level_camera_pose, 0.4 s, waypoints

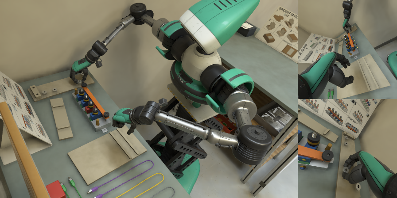R -227 915 1050, 0 100 0, -96 0 -28, 15, tips 15 32 124, 23 62 125, 6 62 125, -9 41 58, -21 41 52. L 33 789 650, -2 100 0, 72 1 -69, 34, tips 15 -23 124, 23 -71 125, 6 -71 125, -10 -40 66, -21 -39 60. Base. Camera 1801, 11 68 72, 99 -16 0
R443729512500600500404500472015t500500500i500500500m500500500r500500500l500500500 L508697412498600500572501431034t500500500i500500500m500500500r500500500l500500500 B500500500

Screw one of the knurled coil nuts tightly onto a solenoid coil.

R443715512500600500404500472001t501511497i499495499m500495498r499503498l500501499 Ll499500499
